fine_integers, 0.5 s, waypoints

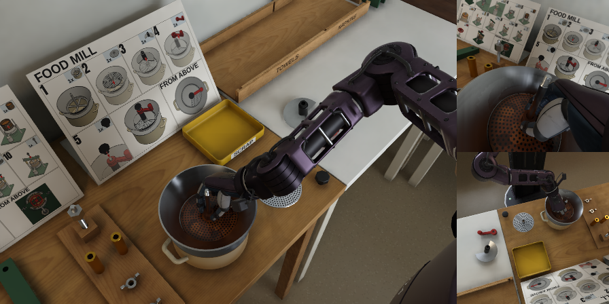R 464 -42 109, 4 41 -91, 99 -10 0, 15, tips 13 25 104, 20 52 105, 5 53 105, -8 34 50, -18 33 45. Base. Camera 189 223 804, 39 -47 -79, -77 -64 0
46449,-4226,10900,-20983,-18944,-4473,1536,1307,2468,10399,1961,5212,10466,511,5314,10483,-808,3405,4973,-1778,3348,4501,0,0,0

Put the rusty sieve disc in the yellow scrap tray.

46518,-4219,11928,-20983,-18939,-4476,70,1363,3666,10105,1892,4663,10360,519,4580,10248,-807,3503,4743,-1788,3485,4306,-4,-22,-2
